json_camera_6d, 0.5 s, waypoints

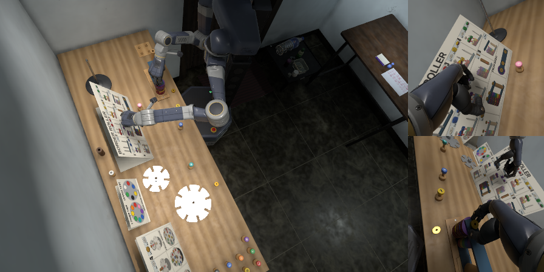R -253 -324 1439, -12 35 93, -30 88 -37, 25, tips 15 27 124, 25 67 126, 6 68 126, -9 41 58, -22 41 53. L -363 -70 1288, -12 32 94, 92 39 -2, 28, tips 16 -17 107, 16 -77 108, 7 -43 74, -10 -40 66, -21 -39 59. Base. Camera 1393, 13 -35 -93
{"right": {"position": [-0.253, -0.324, 1.439], "rotation": [0.946, 0.324, 0.004, -0.300, 0.880, -0.368], "gripper": 0.025, "thumb": [0.015, 0.027, 0.124], "index": [0.025, 0.067, 0.126], "middle": [0.006, 0.068, 0.126], "ring": [-0.009, 0.041, 0.058], "little": [-0.022, 0.041, 0.053]}, "left": {"position": [-0.363, -0.070, 1.288], "rotation": [0.368, -0.863, 0.345, 0.922, 0.386, -0.018], "gripper": 0.028, "thumb": [0.016, -0.017, 0.107], "index": [0.016, -0.077, 0.108], "middle": [0.007, -0.043, 0.074], "ring": [-0.010, -0.040, 0.066], "little": [-0.021, -0.039, 0.059]}, "base": [0.000, 0.000, 0.000]}

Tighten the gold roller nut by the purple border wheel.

{"right": {"position": [-0.252, -0.325, 1.439], "rotation": [0.805, 0.585, -0.105, -0.580, 0.734, -0.353], "gripper": 0.031, "thumb": [0.015, 0.024, 0.124], "index": [0.024, 0.071, 0.126], "middle": [0.007, 0.070, 0.126], "ring": [-0.010, 0.041, 0.063], "little": [-0.022, 0.040, 0.058]}, "left": {"position": [-0.363, -0.070, 1.288], "rotation": [0.368, -0.864, 0.345, 0.922, 0.386, -0.018], "gripper": 0.028, "thumb": [0.016, -0.017, 0.107], "index": [0.016, -0.077, 0.107], "middle": [0.007, -0.043, 0.074], "ring": [-0.010, -0.040, 0.066], "little": [-0.021, -0.039, 0.060]}, "base": [0.000, 0.000, 0.000]}
